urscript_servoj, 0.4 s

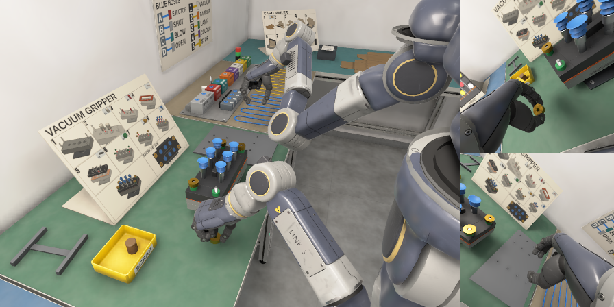R joints 14 51 47 91 -2 -112 -65, 467 -454 1003, 0 0 -100, 98 18 0, 37, tips 15 21 124, 24 73 125, 6 73 126, -10 41 66, -22 39 60. L joints -94 10 55 109 -33 -85 37, 396 14 875, 0 0 -100, -99 -11 0, 17, tips 15 -30 124, 23 -61 125, 6 -64 125, -10 -42 56, -22 -42 51. Torso joints 616. Base. Camera 194 401 1411, 32 -75 -57, -92 -40 0
servoj([0.2387, 0.8899, 0.8226, 1.5882, -0.0349, -1.9598, -1.1325]) # right
rq_move(158) # right
set_thumb([0.015, 0.021, 0.124]) # right
set_index([0.024, 0.073, 0.125]) # right
set_middle([0.006, 0.073, 0.126]) # right
set_ring([-0.010, 0.041, 0.066]) # right
set_little([-0.022, 0.039, 0.060]) # right
servoj([-1.6355, 0.1824, 0.9587, 1.9029, -0.5758, -1.4916, 0.6517]) # left
rq_move(209) # left
set_thumb([0.015, -0.030, 0.124]) # left
set_index([0.023, -0.061, 0.125]) # left
set_middle([0.006, -0.064, 0.125]) # left
set_ring([-0.010, -0.042, 0.056]) # left
set_little([-0.022, -0.042, 0.051]) # left
set_torso([0.616])
set_base([0.000, 0.000, 0.0000])

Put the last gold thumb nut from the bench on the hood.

rq_move(157) # right
set_thumb([0.015, 0.020, 0.124]) # right
set_index([0.024, 0.072, 0.125]) # right
set_ring([-0.010, 0.041, 0.065]) # right
set_little([-0.021, 0.039, 0.060]) # right
servoj([-1.5231, 0.4742, 0.8870, 1.8379, -0.8647, -1.6165, 0.6491]) # left
rq_move(248) # left
set_thumb([0.016, -0.048, 0.118]) # left
set_index([0.022, -0.051, 0.122]) # left
set_middle([0.006, -0.054, 0.121]) # left
set_ring([-0.010, -0.042, 0.057]) # left
set_little([-0.021, -0.042, 0.051]) # left
